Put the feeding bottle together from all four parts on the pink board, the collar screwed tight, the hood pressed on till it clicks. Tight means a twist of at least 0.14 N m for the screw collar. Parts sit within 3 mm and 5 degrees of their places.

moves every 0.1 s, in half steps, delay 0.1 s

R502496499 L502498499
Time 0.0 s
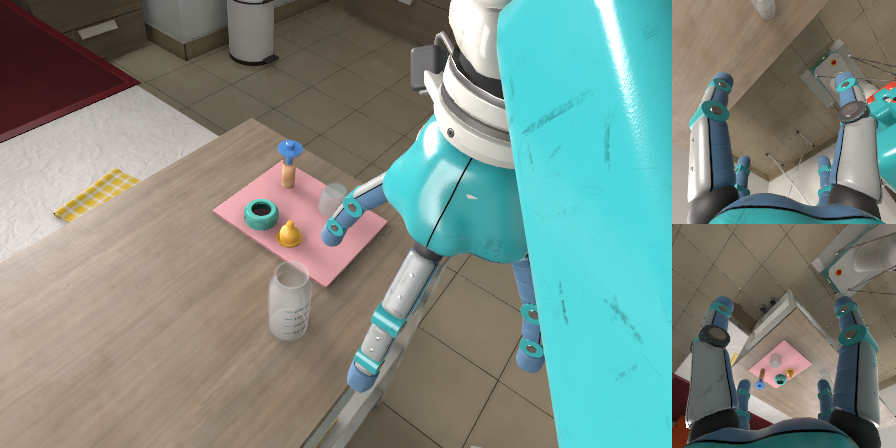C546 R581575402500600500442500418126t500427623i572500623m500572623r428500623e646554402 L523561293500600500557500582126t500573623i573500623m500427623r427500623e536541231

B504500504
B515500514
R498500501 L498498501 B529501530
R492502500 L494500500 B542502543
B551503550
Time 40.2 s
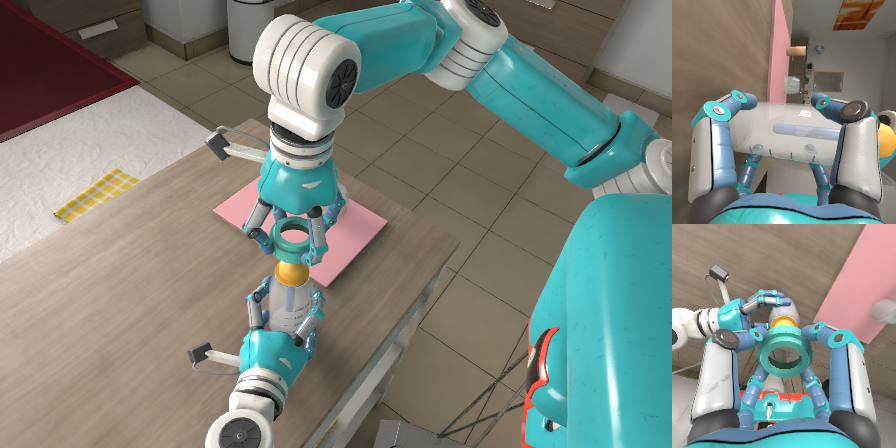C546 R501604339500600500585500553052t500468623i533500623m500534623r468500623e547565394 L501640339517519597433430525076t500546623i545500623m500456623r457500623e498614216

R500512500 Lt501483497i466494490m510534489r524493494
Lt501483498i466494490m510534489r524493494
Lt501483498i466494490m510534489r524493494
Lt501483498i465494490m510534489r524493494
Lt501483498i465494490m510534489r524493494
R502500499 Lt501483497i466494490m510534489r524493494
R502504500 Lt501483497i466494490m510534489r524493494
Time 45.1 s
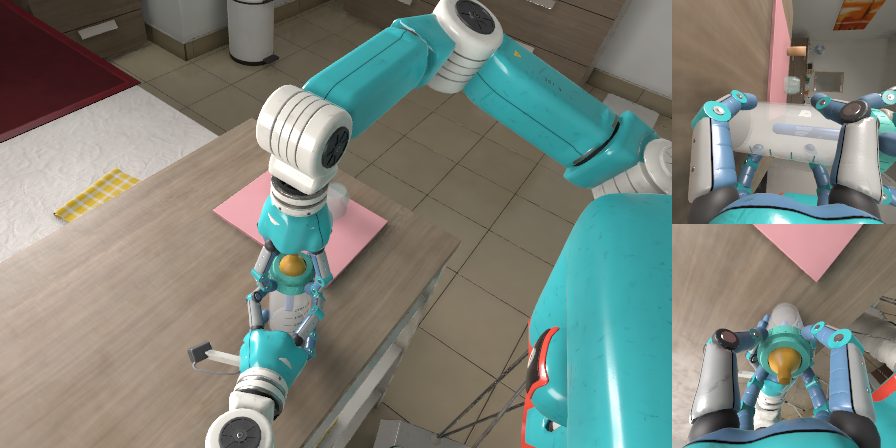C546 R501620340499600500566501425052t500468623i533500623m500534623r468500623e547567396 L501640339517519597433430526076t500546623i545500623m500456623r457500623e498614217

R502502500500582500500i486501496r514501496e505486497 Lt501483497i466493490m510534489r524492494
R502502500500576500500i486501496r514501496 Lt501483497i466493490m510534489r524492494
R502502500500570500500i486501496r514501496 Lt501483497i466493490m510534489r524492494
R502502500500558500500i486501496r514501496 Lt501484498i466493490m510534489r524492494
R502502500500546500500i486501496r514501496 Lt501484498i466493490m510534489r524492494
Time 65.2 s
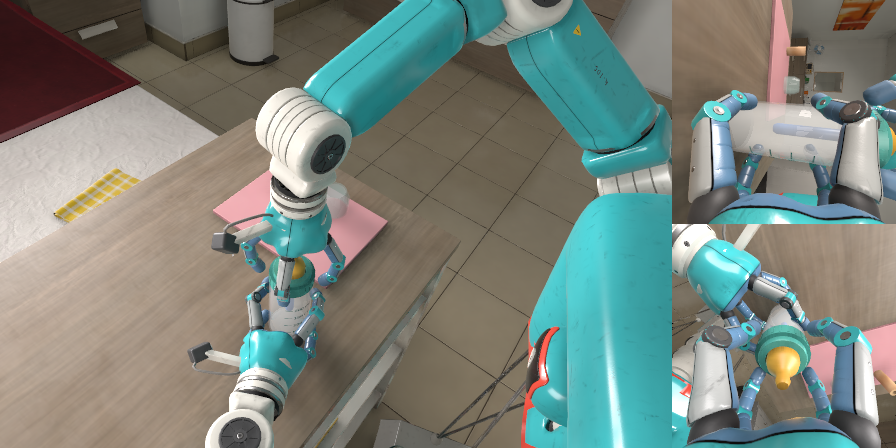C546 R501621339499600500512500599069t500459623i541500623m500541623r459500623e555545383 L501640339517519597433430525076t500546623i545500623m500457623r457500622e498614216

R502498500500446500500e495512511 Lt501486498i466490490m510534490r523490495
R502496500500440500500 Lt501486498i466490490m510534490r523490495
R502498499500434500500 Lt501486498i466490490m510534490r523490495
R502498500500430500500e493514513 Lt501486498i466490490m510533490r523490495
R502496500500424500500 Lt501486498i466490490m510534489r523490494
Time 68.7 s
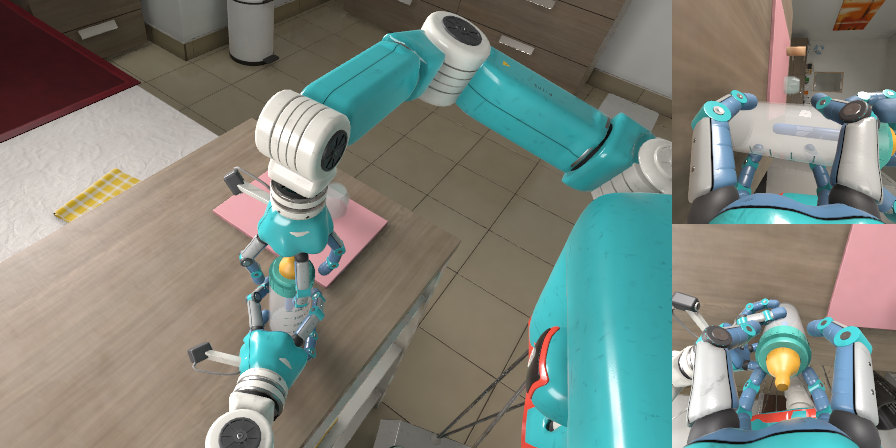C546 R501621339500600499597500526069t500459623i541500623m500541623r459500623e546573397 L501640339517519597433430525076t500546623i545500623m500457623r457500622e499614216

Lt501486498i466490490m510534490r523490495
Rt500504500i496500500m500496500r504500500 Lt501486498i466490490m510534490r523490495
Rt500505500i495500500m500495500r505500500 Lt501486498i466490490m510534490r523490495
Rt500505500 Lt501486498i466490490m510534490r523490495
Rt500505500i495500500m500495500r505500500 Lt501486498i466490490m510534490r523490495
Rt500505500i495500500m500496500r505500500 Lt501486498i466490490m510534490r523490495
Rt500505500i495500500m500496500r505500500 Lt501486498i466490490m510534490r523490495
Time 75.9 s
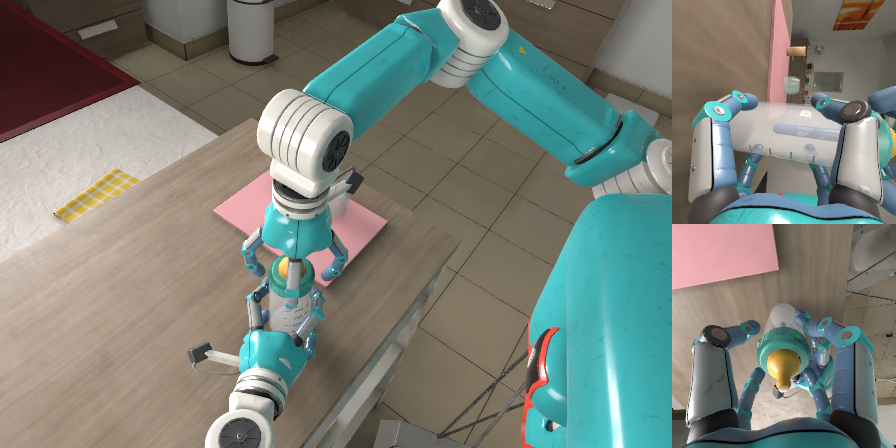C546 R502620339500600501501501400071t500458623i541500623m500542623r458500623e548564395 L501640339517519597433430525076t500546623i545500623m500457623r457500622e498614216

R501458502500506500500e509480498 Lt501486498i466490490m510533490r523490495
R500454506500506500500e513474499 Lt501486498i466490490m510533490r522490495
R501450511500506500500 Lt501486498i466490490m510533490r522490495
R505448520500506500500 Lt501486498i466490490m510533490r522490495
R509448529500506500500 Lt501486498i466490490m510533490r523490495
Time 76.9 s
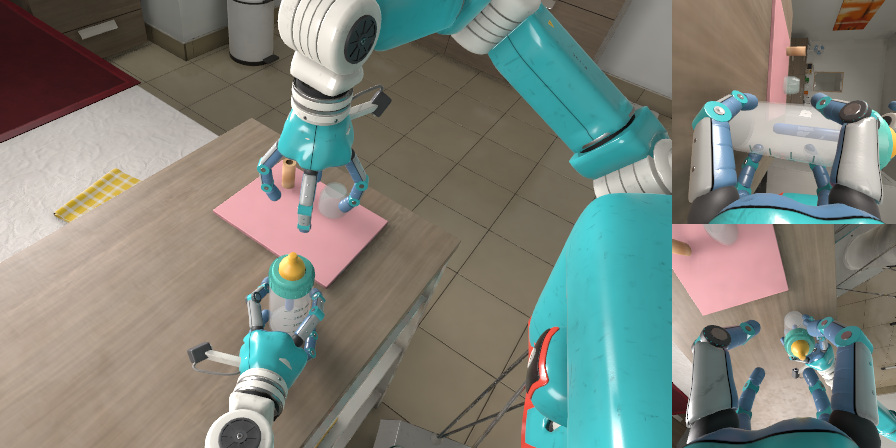C546 R505599353500600500489500401071t500458623i541500623m500542623r458500623e557555403 L501640339517519597433430525076t500546623i545500623m500457623r457500622e498614216

R519506573500510500500 Lt501486498i466490490m510533490r523490495
R519516573500510500500 Lt501486498i466490490m510533490r522490495
R519520573500510500500 Lt501486498i466490490m510533490r522490495
R518526570502508500500 Lt501486498i466490490m510533490r522490495
R516534568502508500500e535514540 Lt501486498i466490490m510533490r523490495
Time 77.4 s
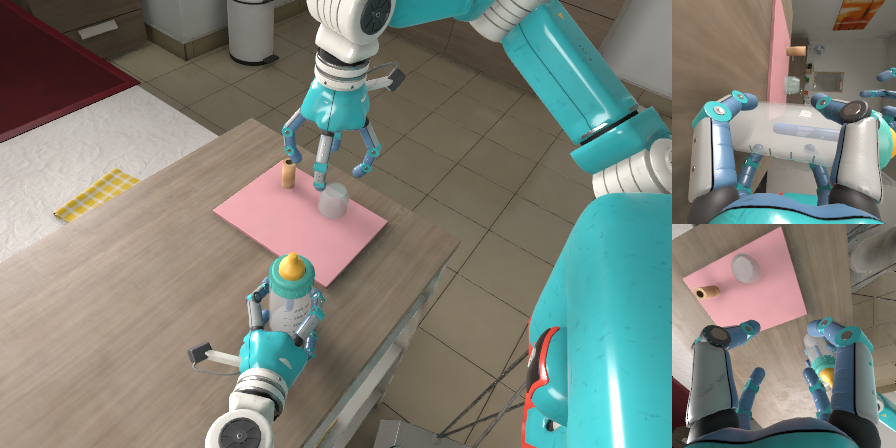C546 R511602374500600500479500402071t500458623i541500623m500542623r458500623e567558418 L501640339517519597433430525076t500546623i545500623m500457623r457500622e499614216

R515540564500510498500 Lt501486498i466490490m510533490r523490495
R515542557500510500500 Lt501486498i466490490m510533490r522490495
R514548553500510500500 Lt501486498i466490490m510533490r522490495
R513554548500508500500 Lt501486498i466490489m510533489r522490495
R509556539500508500500 Lt501486498i466490489m510533489r522490495
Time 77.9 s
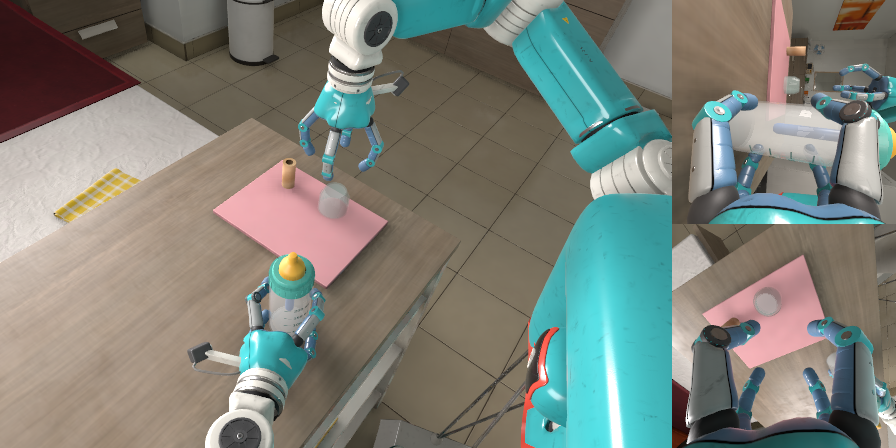C546 R515614391500600500470500405071t500458623i541500623m500542623r458500623e577563428 L501640339517519597433430525076t500546623i545500623m500457623r457500622e498614216

R509556529500508500500 Lt501486498i466490490m510533490r522490495
R507556520500508500500e507518512 Lt501486498i466490490m510533490r523490495
R504556516500508500500 Lt501486498i466490490m510533489r523490495
R503554511500508500500 Lt501486498i466490490m510533489r522490495
R504552507500506500500 Lt501486498i466490490m510533489r522490495
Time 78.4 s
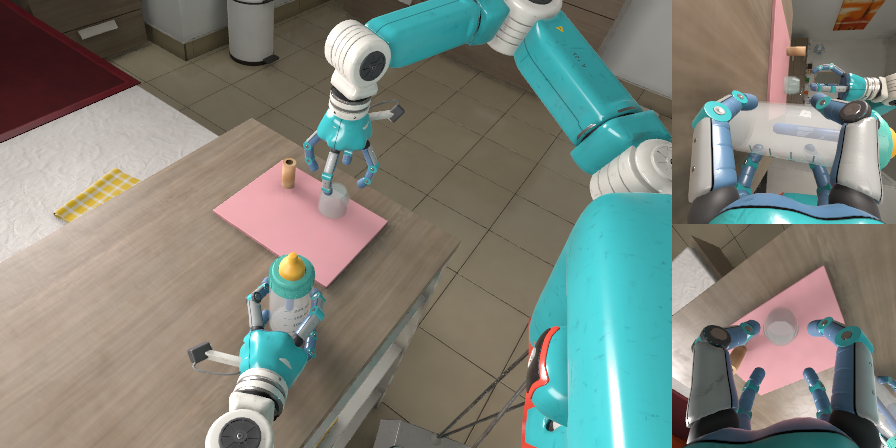C546 R517631399500600500463500407071t500458623i541500623m500542623r458500623e580570433 L501640338517519597433430525076t500546623i545500623m500457623r457500622e499614216

R501544502500506500500 Lt501486498i466490490m510533490r522490495
R500538500502506500500 Lt501486498i466490490m510533490r523490495
R500532500 Lt501486498i466490490m510533489r523490495
R502524499500502500500 Lt501486498i466490490m510533489r522490495
R502512500 Lt501486498i466490490m510533489r522490495
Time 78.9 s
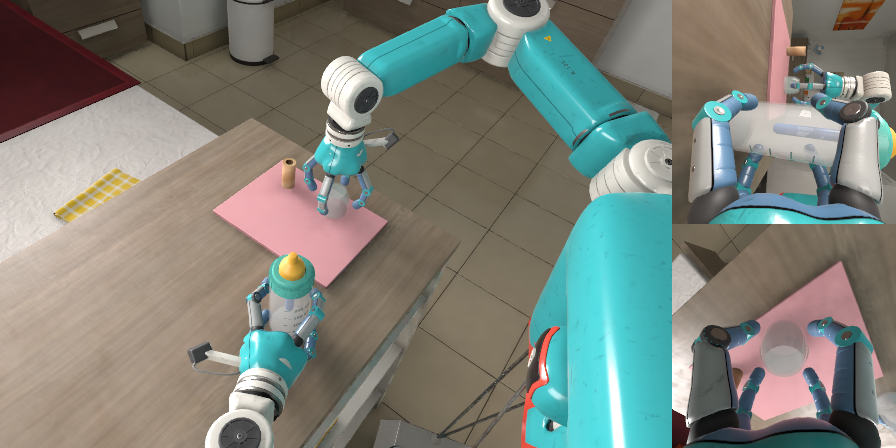C546 R517643400500600501458501409071t500458623i541500623m500542623r458500623e579575434 L501640339517519597433430525076t500546623i545500623m500457623r457500622e499614216

R500502500500502502500 Lt501486498i466490490m510533490r522490495
Lt501486498i466490490m510533489r523490495
R502496499500500500500 Lt501486498i466490490m510533489r522490495
Rt500504500i496500500m500496500r504500500 Lt501486498i466490490m510533489r522490495
Rt500505500m500495500r505500500 Lt501486498i466490490m510533489r522490495
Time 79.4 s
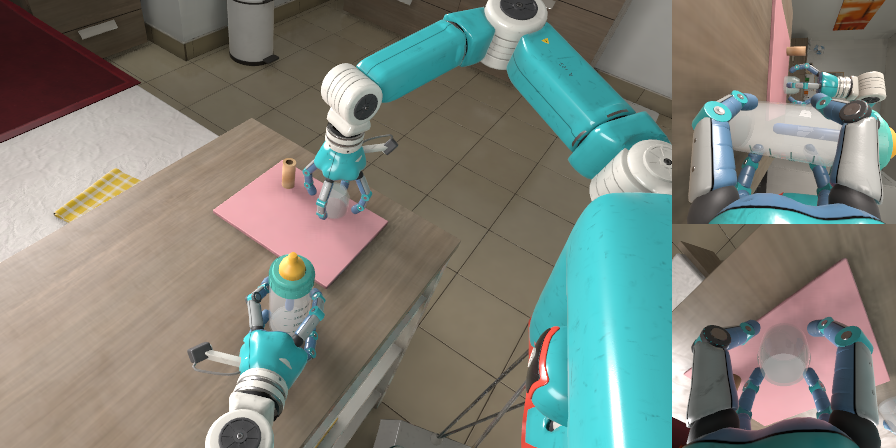C546 R517645400500600500457500410071t500458623i541500623m500542623r458500623e579576434 L501640339517519597433430525076t500546623i545500623m500457622r457500622e499614216

Rt500505500i495500500r505500500 Lt501486498i466490490m510533489r522490495
Rt500505500i496500500m500495500r505500500 Lt501486498i466490490m510533489r522490495
Rt500505500i496500500m500495500r505500500 Lt501486498i466490490m510533489r522490495
Rt500505500i496500500r505500500 Lt501486498i466490490m510533489r522490495
Rt500505500i496500500m500496500r505500500 Lt501486498i466490490m510533489r522490495
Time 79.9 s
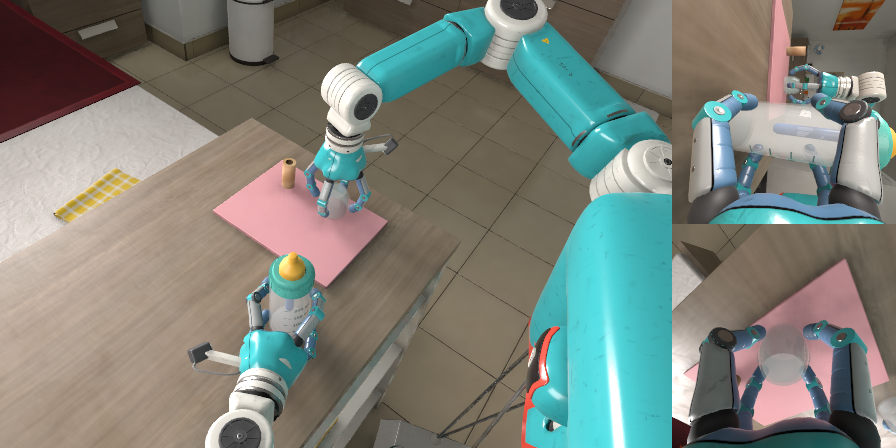C546 R517645400500600500457500410056t500466623i535500623m500535623r465500623e579576434 L501640339517519597433430525076t500546623i545500622m500457622r457500622e499614216

Rt500505500i496500500m500496500r505500500 Lt501486498i466490490m510533489r522490495
Rt500500501i496500500m500496500r505500500 Lt501486498i466490490m510533489r522490495
R500494500t500504499i496500499m500495499r506500498 Lt501486498i466490490m510533489r522490495
R502484500t500513495i483500494m500482494r518500493 Lt501486498i466490490m510533489r522490495
R502474499t500522491i472500488m500471488r529500487 Lt501486498i466490490m510533489r522490495
R502466499500498500500t500523489i469500485m500468485r532500484e505480497 Lt501486498i466490490m510533489r522490495
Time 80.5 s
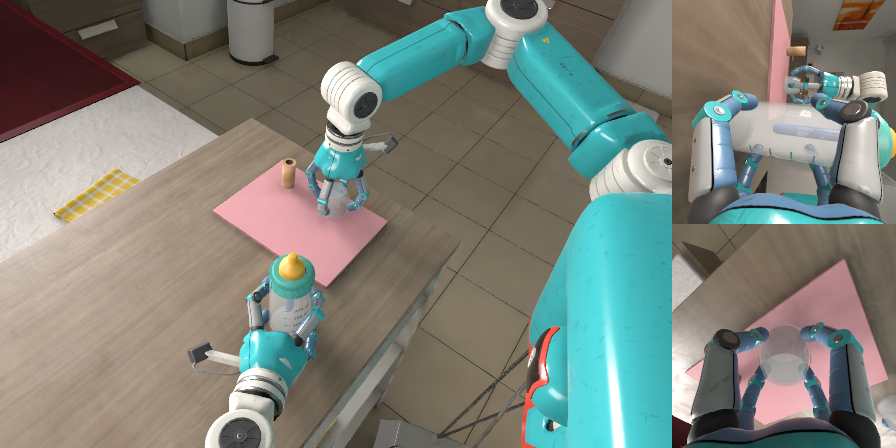C546 R517644400500600500457500410049t500470623i532500622m500532623r469500623e579576434 L501640339517519597433430525076t500546623i545500622m500457622r457500622e499614216

R500460498 Lt501486498i466490490m510533489r522490495
R500454498500498500500t500522490i470500486r531500485 L502498500500500500500t501486498i466490490m510533489r522490495
R501450496500498500500 Lt501486498i466490490m510533489r522490495
R500444492500496500500 Lt501486498i466490490m510533489r522490495
R499440489 L500498498500500500500t501486498i466490490m510533489r522490495
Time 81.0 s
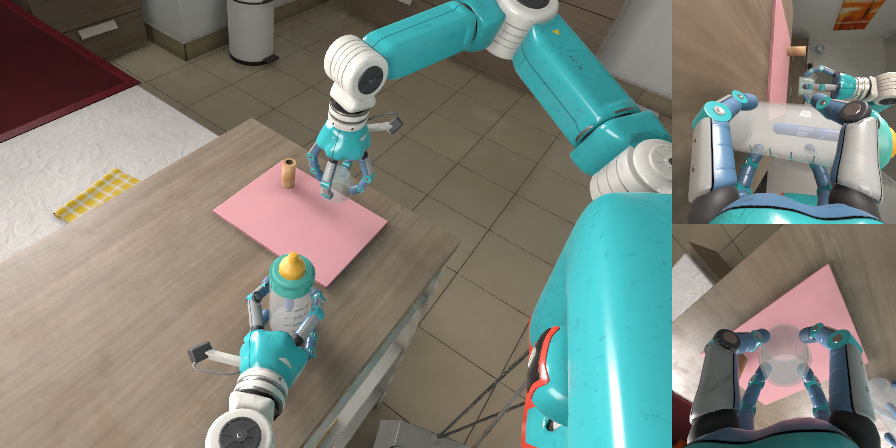C546 R517633399500600500459500409047t500471622i531500622m500532622r470500623e580570433 L501640339517519597433430526076t500546623i545500622m500457622r457500622e498614217

R498438485500498500500 Lt501486498i466490490m510533489r522490495
R497436481500496500500 Lt501486498i466490490m510533489r522490495
R494436474 Lt501486498i466490490m510533489r522490495
R492438467500496500500e483470475 L502498500t501486498i466490490m510533489r522490495
R492442459 Lt501486498i466490490m510533489r522490495
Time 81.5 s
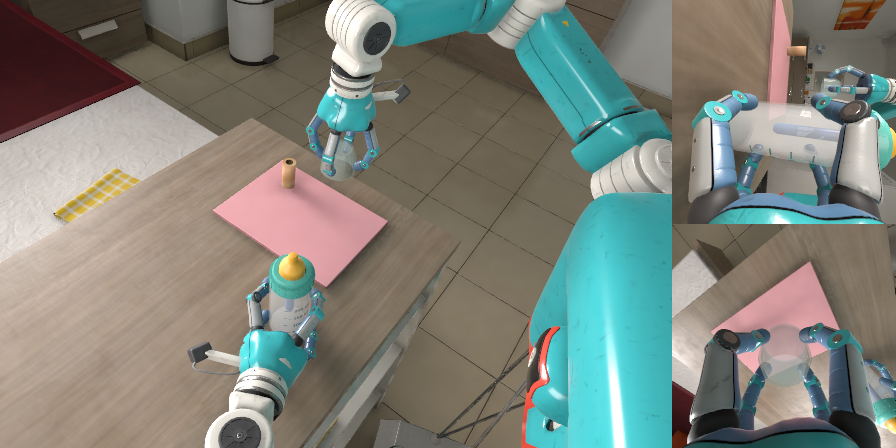C546 R515616394500600500462500408047t500471622i531500622m500532622r470500623e579565430 L501640339517519597433430526076t500546623i545500623m500457622r457500622e498613217

R492444451500496500500 L502498500498500500500t501485498i466490490m510533489r522490495
R491448446500496500500 Lt501485498i466490490m510533489r522490495
R488454441500496500500 Lt501486498i466490490m510533489r522490495
R487458437 Lt501486498i466490490m510533489r523490495
R487462435500498500500 Lt501486498i466490490m510533489r522490495
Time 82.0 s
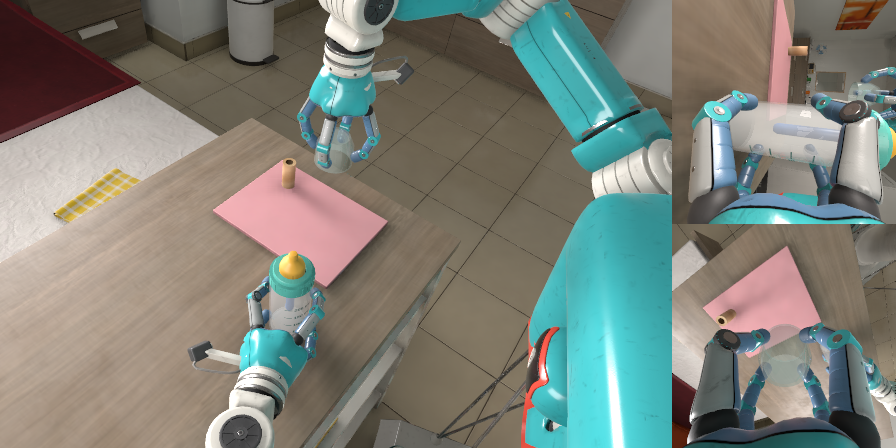C546 R512602381500600500466500406047t500471622i531500622m500532622r470500623e571558421 L501640339517520596433430527076t500546623i545500623m500457622r457500622e498612217

R486466433500496500500e469478451 Lt501485498i466490490m510533489r522490495
R486472431500496500500e471478450 Lt501485498i466490490m510533489r522490495
R486480431500496502500 Lt501486498i466490490m510533489r522490495
R486486431500496502500 Lt501486498i466490490m510533490r522490496
R485490435500496500500 Lt501486498i466490490m510533490r522490496
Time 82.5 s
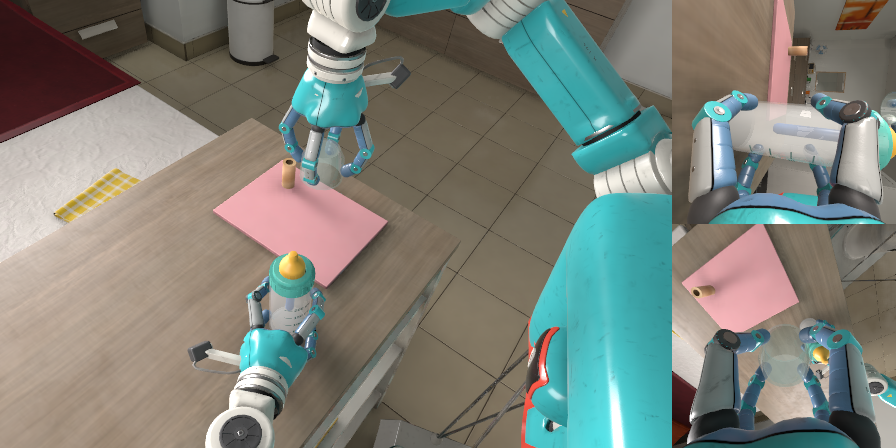C546 R507595362500600500469500405047t500471622i531500622m500532622r470500623e562553408 L501640339517520596433430527076t500546623i545500623m500457622r457500622e498612217

R487494437 L502496500500500502500t501485498i466490490m510533489r523490495
R488504441500498500500 Lt501486498i466490490m510533490r523490495
R489510446500496502500e480500458 L502496500500500500500t501486498i466490490m510533490r523490495
R491520452e484500465 Lt501486498i466490490m510534490r523490495
R495528464500498500500e483510475 Lt501486498i466490490m510534489r523490495
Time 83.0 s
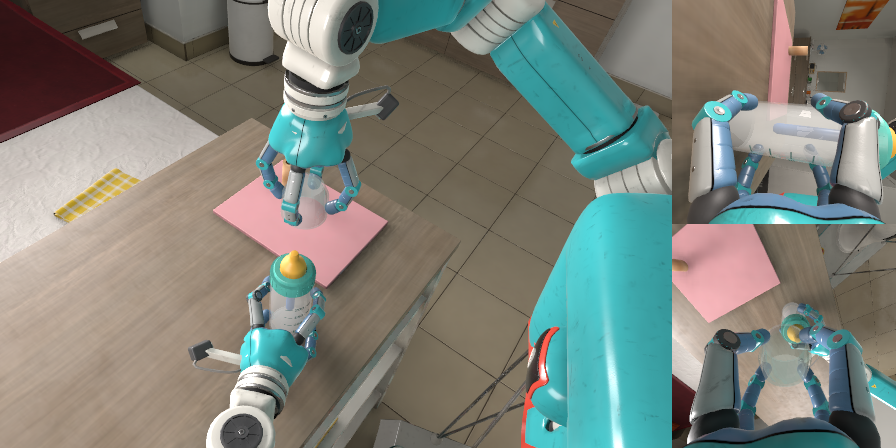C546 R503595345500600500472500404047t500471622i531500622m500532622r470500623e554552395 L502640339517521596434430527076t500546623i545500623m500457623r457500622e498612217

R495532478500498500500 Lt501486498i467490490m510534489r523490495
R497532489 Lt501486498i467490490m510534489r523490495
R501530494500498500500 Lt501486498i466490490m510534489r523490495
R503524497 Lt501486498i466490490m510534489r523490495
R502512499 Lt501486498i467490490m510534489r523490495
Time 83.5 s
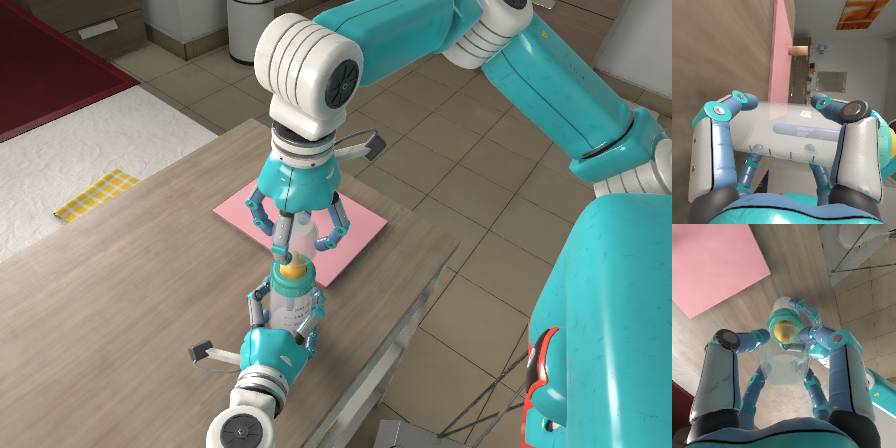C546 R501604340500600501473501404047t500471622i531500622m500532622r470500623e551556392 L502640339517521596434430527076t500546623i545500623m500457623r457500622e498612217

R502502500 Lt501486498i467490490m510534489r523490495
Lt501486498i466490490m510534489r523490495
Lt501486498i466490490m510534489r523490495
Lt501486498i467490490m510534489r523490495
R502500500 Lt501486498i467490490m510534489r523490495
R502504500 Lt501486498i466490490m510534489r523490495
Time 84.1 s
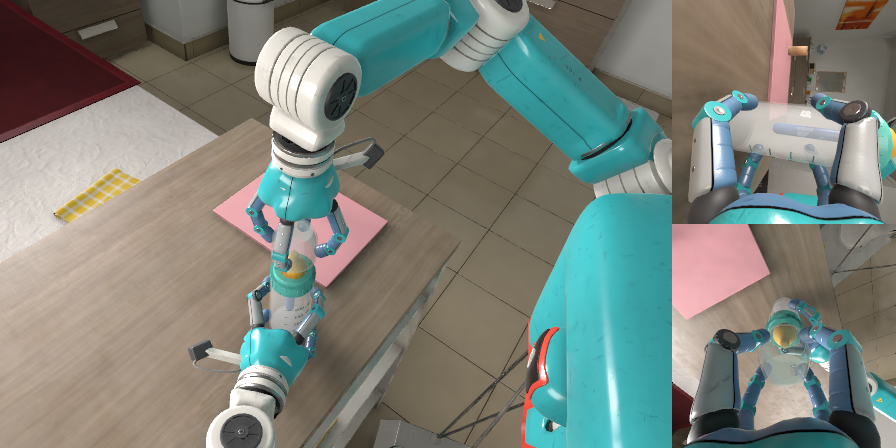C546 R501606340500600500473500404047t500471622i531500622m500532622r470500623e551557393 L502640339517521596434430527076t500546623i545500622m500457623r457500622e498612217

R502508500 Lt501486498i466490490m510534489r523490495
R502510499 Lt501486498i467490490m510534489r523490495
R500510498500500498500 Lt501486498i467490490m510534489r523490495
R500512500 Lt501486498i466490490m510534489r523490495
R502512500 Lt501486498i466490490m510534489r523490495
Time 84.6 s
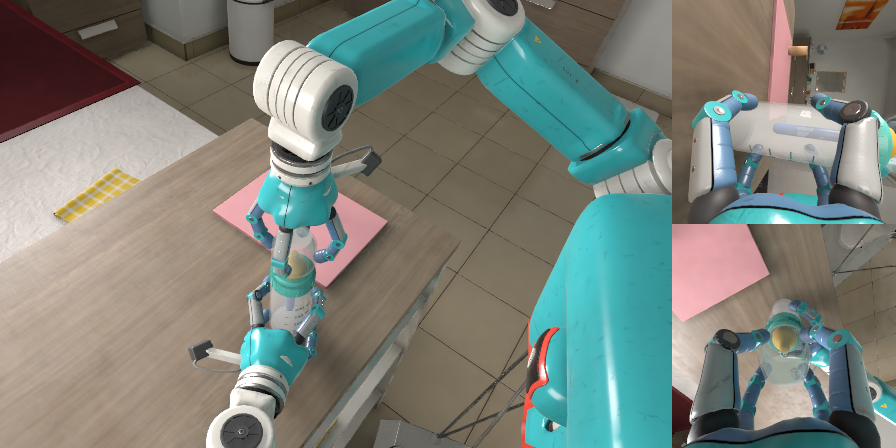C546 R501609340501600501473501404047t500471622i531500622m500532622r470500623e550558393 L502640339517521596434430527076t500546623i545500622m500457623r457500622e498612217

R502510499 Lt501486498i467490490m510534489r523490495
R500508498 Lt501486498i467490490m510534489r523490495
R502506499 Lt501486498i467490490m510534489r523490495
R502504500 Lt501486498i466490490m510534489r523490495
R502504500 Lt501486498i466490490m510534489r523490495
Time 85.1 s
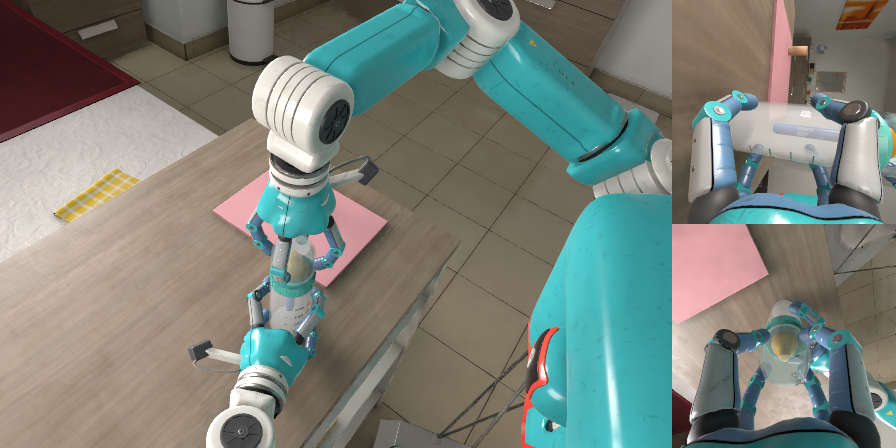C546 R501612340501600501473501404047t500471622i531500622m500532622r470500623e549560393 L502640339517521596434430527076t500546623i545500622m500457623r457500622e498612217

R502504499 Lt501486498i467490490m510534489r523490495
R502504499 Lt501486498i467490490m510534489r523490495
R502504500 Lt501486498i467490490m510534489r523490495
R502502500 Lt501486498i466490490m510534489r523490495
R502502500 Lt501486498i466490490m510534489r523490495
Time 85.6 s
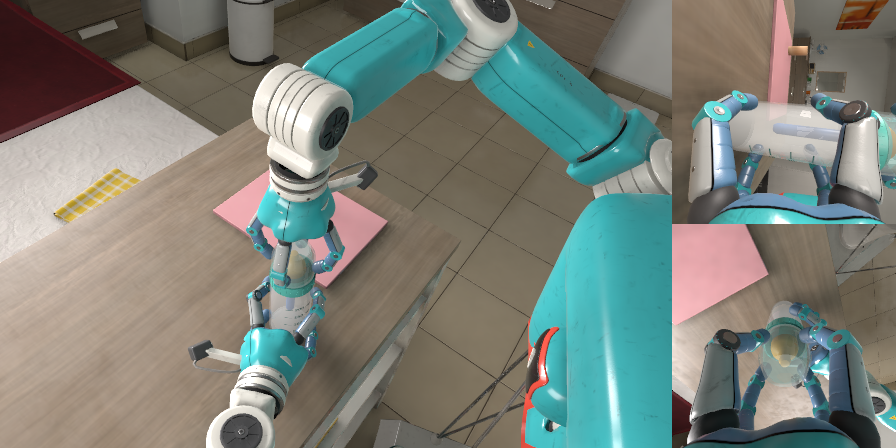C546 R501614340501600501473501404047t500471622i531500622m500532622r470500623e549561394 L502640339517521596434430527076t500546623i545500622m500456623r457500622e498612217

R502504499 Lt501486498i466490490m510534489r523490495
R500504498499500498500 Lt501486498i466490490m510534489r523490495
R500504498 Lt501486498i466490490m510534489r523490495
Lt501486498i466490490m510534489r522490495
Lt501486498i466490490m510534489r522490495
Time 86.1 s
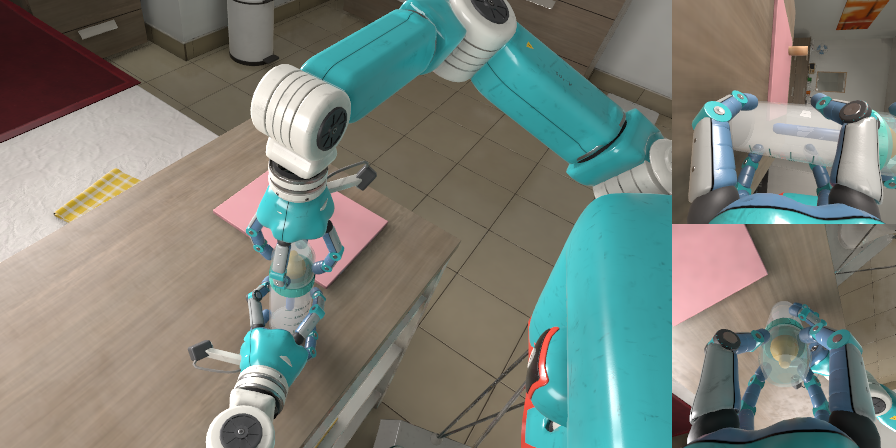C546 R501615340502600500473501404047t500471622i531500622m500532622r470500622e549561394 L502640339517521596434430527076t500546623i545500623m500456623r457500622e498612217

Lt501486498i466490490m510534489r522490495
Lt501486498i466490490m510534489r522490495
Lt501486498i466490490m510534489r522490495
R502504499 Lt501486498i466490490m510534489r522490495
R502506499 Lt501486498i466490490m510534489r522490495
R502508499e500500500 Lt501486498i466490490m510534489r523490495
R502510499e500500500 Lt501486498i466490490m510534489r523490495
R500512498 Lt501486498i466490490m510534489r522490495
Lt501486498i466490490m510534489r522490495
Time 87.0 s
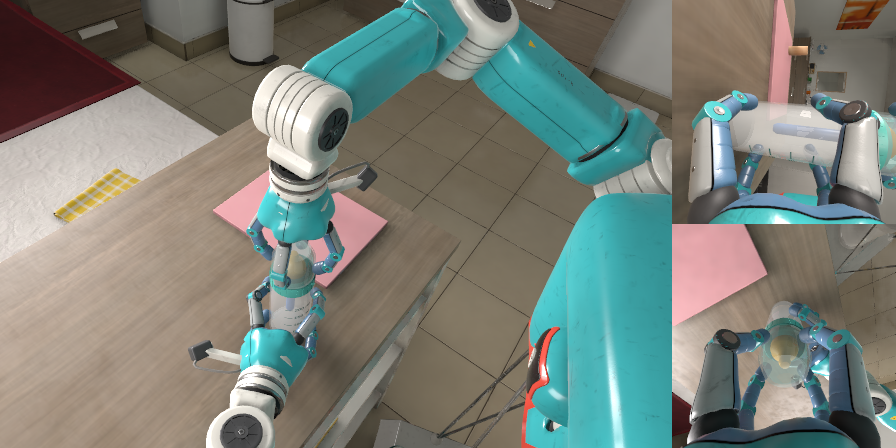C546 R501615340501600500473500404047t500471622i531500622m500531622r470500622e549561394 L502640339517521596434430527076t500546623i545500623m500456623r458500622e498612217

Lt501486498i466490490m510534489r522490495
Rm501469485r530500486 Lt501486498i466490490m510534489r522490495
Lt501486498i466490490m510534489r522490495
Lt501486498i466490490m510534489r522490495
Lt501486498i466490490m510534489r522490495
Lt501486498i466490490m510534489r522490495
R502508499 Lt501486498i466490490m510534489r522490495
R502506499m501469485 Lt501486498i466490490m510534489r522490495
R502504500m501469485 Lt501486498i466490490m510534489r523490495
R502500500m501469485 Lt501486498i466490490m510534489r522490495
R500498498m501469485 Lt501486498i466490490m510534489r522490495
R500496498m501469485 Lt501486498i466490490m510534489r523490495
R502494499m501469485 Lt501486498i466490490m510534489r522490495
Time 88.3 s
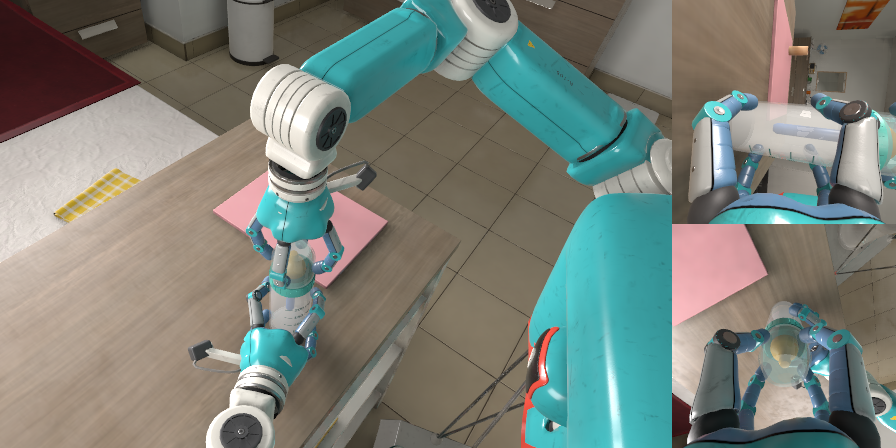C546 R501615340502600500473501404047t500471622i531500622m500531622r470500622e549561393 L502640339517521596434430527076t500546623i545500623m500456623r458500622e498612217

Rm501469485 Lt501486498i466490490m510534489r522490495
Rm501469485 Lt501486498i466490490m510534489r522490495
Rm502469485 Lt501486498i466490490m510534489r523490495
Rm502469485 Lt501486498i466490490m510534489r523490495
Rm502469485 Lt501486498i466490490m510534489r522490495
Rm502469485 Lt501486498i466490490m510534489r522490495
Rm502469485 Lt501486498i466490490m510534489r522490495
R502494499m502469485 Lt501486498i466490490m510534489r523490495
Rm502469485 Lt501486498i466490490m510534489r523490495
Rm502469485 Lt501486498i467490490m510533489r523490495
Rm502469485 Lt501486498i467490490m510534489r523490495
Rm502469485r530500487 Lt501486498i466490490m510534489r523490495
R502494500m502469485 Lt501486498i466490490m510533489r523490495
Rm502469485 Lt501486498i466490490m510533489r523490495
R500496500m502469485r530500486 Lt501486498i467490490m510533489r523490495
R500500500m502469485 Lt501486498i467490490m510533489r523490495
R502502499m502469485 Lt501486498i466490490m510533489r522490495
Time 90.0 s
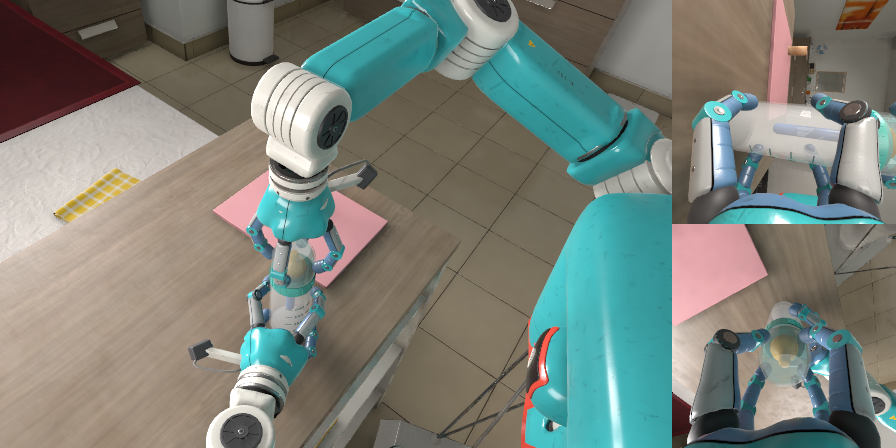C546 R501614340502600500473501404047t500471622i531500622m500531622r470500623e549561393 L502640339517521596434430527076t500546623i545500622m500457623r457500622e498612217

R502502499m502469485 Lt501489499i473496494m504527493r518496497
Rm502469485 Lt500496500i491497499m503509499r506497500
Rm502469485 Lt500501500i501500500m500499500r499500500
Rm502469485 Lt500502500i502500500m500498500r498500500
Rm502469485 Lt500503500i503500500m500497500r497500500
Rm502469485 Lt500504500i503500500m500497500r496500500
Rm502469485 Lt500512500i512500500m500487500r486500500
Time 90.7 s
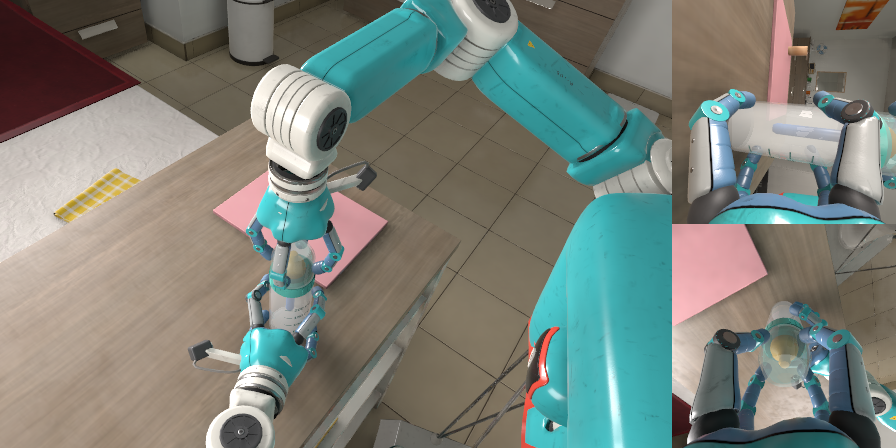C546 R501615340502600500473501404047t500471622i531500622m500531622r470500622e549561393 L502640339517521596434430527083t500549623i548500623m500453623r454500623e498612217

Rm502469485 Lt500515499i516500500m500484500r485500500
Rm502469485 Lt500509500i511500500m500489500r489500500
Rm502469485 Lt500502500i504500500
Rm502469485
Rm502469485 Li499500500
Rm502469485
Rm502469485
Rm502469485
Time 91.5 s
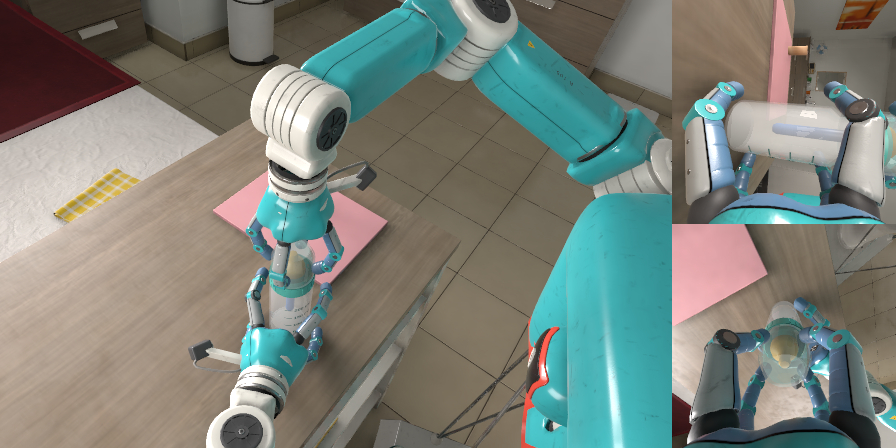C546 R501615340502600500473501404047t500471622i531500622m500531622r470500622e549561393 L502640339517521596434430527109t500561623i561500623m500439623r440500623e498612217

Rm502469485
Rm502469485
Rm502469485
Rm502469485
Rm502469485
Rm502469485
Rm502469485
Rm502469485
Rm502469485
Rm502469485
Rm502469485
Rm502469485
Rm502469485
Rm502469485
Rt500517494i476500491m502476490r523500491 L500498498
Rt500506498i491500498m501491498r508500498 L501498494
Rt500499500i501500500m500501500r499500500 L500496492
Rt500498500i502500500m500502500r498500500 L499494489
Rt500497500i503500500m500503500r497500500 L499494485
Rt500496500i503500500m500503500r497500500 L500492484
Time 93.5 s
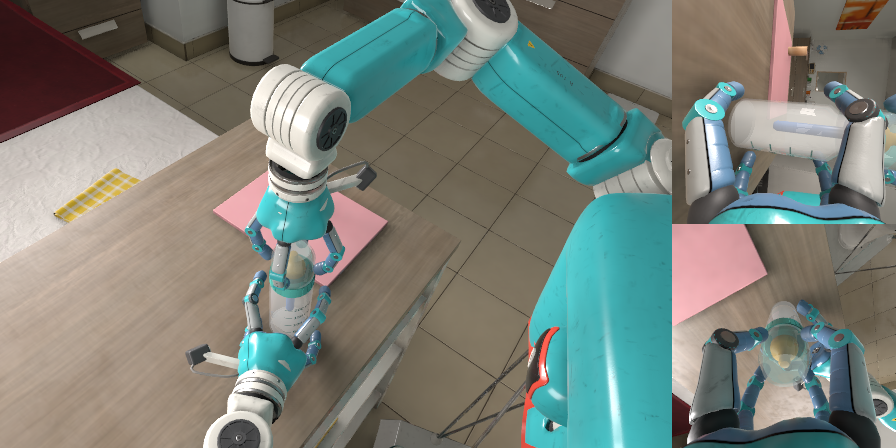C546 R501615340502600500473500404052t500468623i533500622m500534623r467500623e549561393 L501640337517521596434430527109t500561623i561500623m500439623r440500623e498612216

Rt500487500i512500500m500512500r488500500 L500492484
Rm500510500r488500500 L499490481
Rm500508500 L497490479
Ri504500500 L497488479
R502496500 L499486479
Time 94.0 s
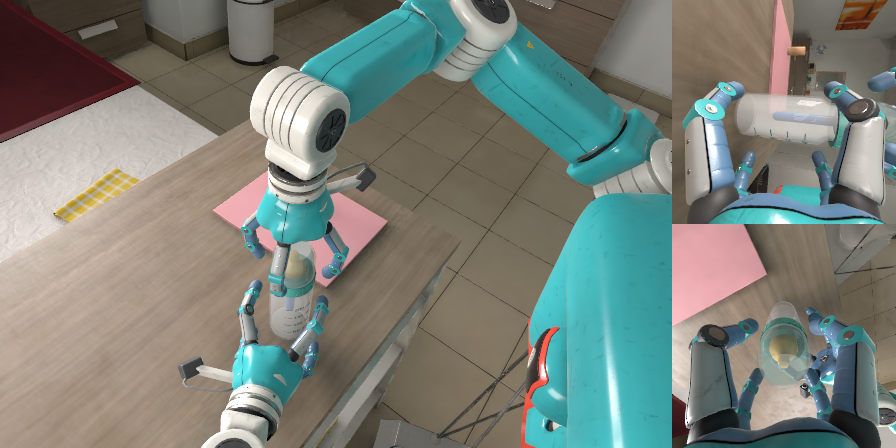C546 R501615339502600500473500404076t500455623i544500623m500544623r456500623e549561393 L500638332517521596434430527109t500561623i561500623m500439623r440500623e499610211

R502488500 L499486477
R502476500 L499486477
R502468499 L498484477
R502462500 L497484479
R502456500 L497484479
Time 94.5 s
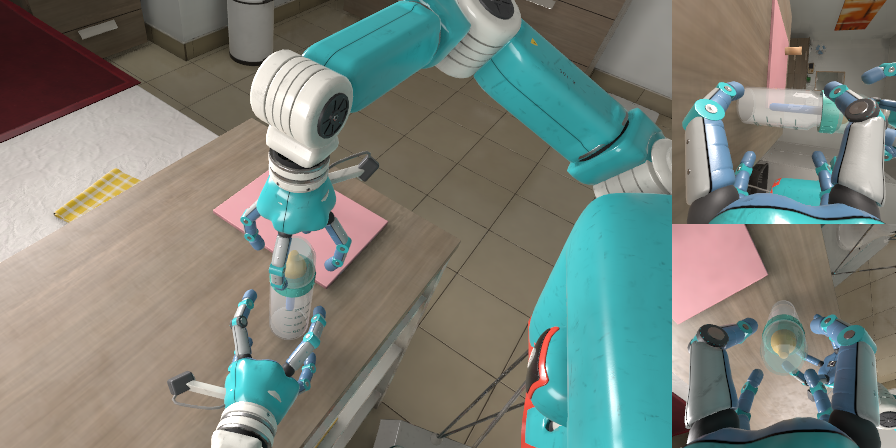C546 R502610340502600500474500404077t500455623i545500623m500545623r455500623e549560393 L499634326517521596434430527109t500561623i561500623m500439623r440500623e501607205

R504452501 L499484479
R504448501e511474490 L499484479
R505448503 L501484480
R511448507 L499482481
R516450512 L498482483
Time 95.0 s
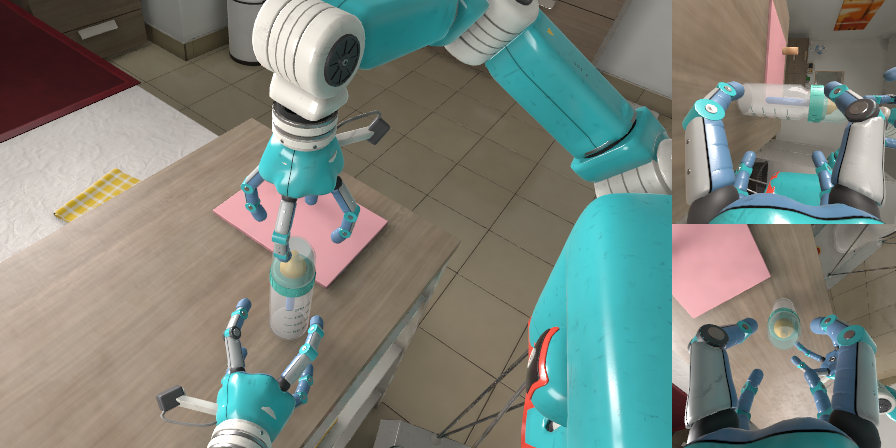C546 R502597340502600500474501404077t500455623i545500623m500545623r455500623e552554391 L498631320517521596434430527109t500561623i561500623m500439623r440500623e503604200

R520456517 L499484485
R524462520 L499486485
R525472525 L499486487
R523480522 L501488488
R520486519 L500488490
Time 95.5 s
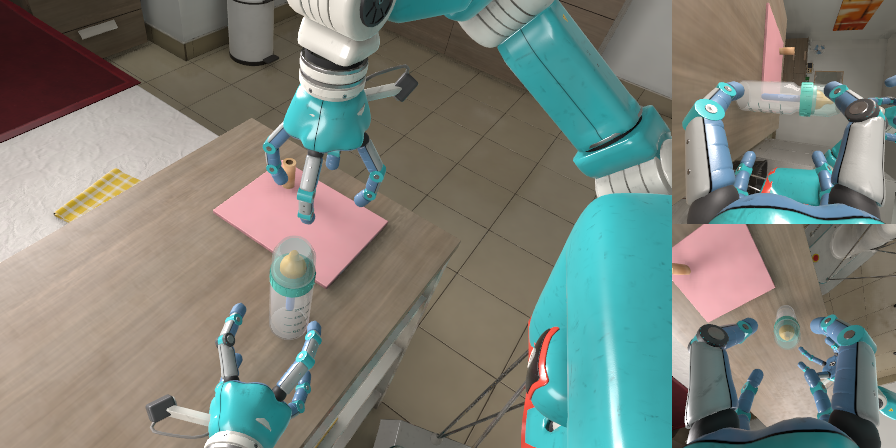C546 R508588346502600500473500404077t500455623i545500623m500545623r455500623e556550395 L498627316517521596434430527109t500561623i561500623m500439623r440500623e505601196

R517490515 L500490492
R511494507 L501492496
R506496501
hold
hold
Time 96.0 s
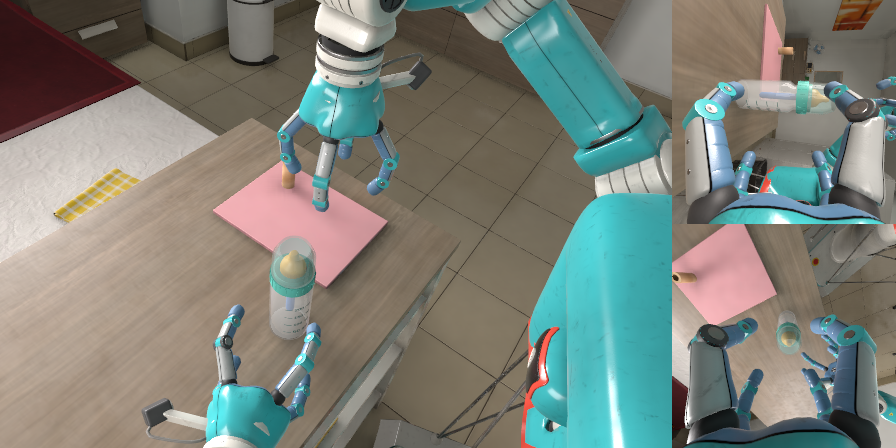C546 R511586348502600500473500404077t500455623i545500623m500545623r455500623e559549399 L497626315517521596434430527109t500561623i561500623m500439623r440500623e506600194

hold
hold
hold
hold
hold
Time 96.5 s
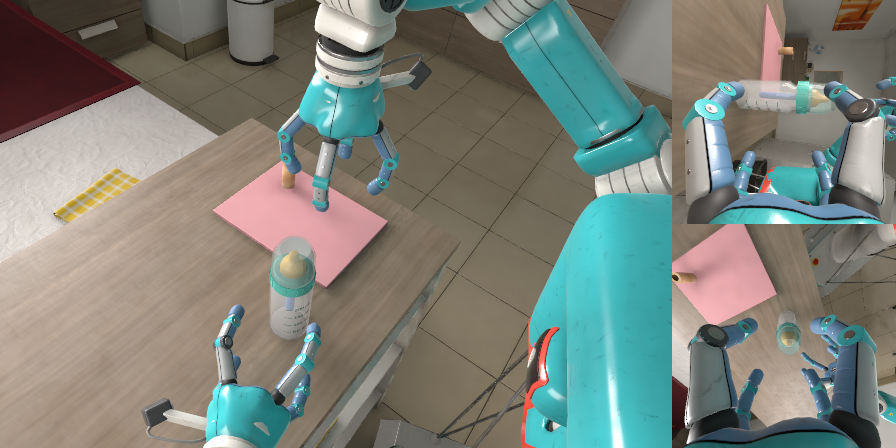C546 R511586348502600500473501404077t500455623i545500623m500545623r455500623e559549399 L497626315517521596434430527109t500561623i561500623m500439623r440500623e506600194

done
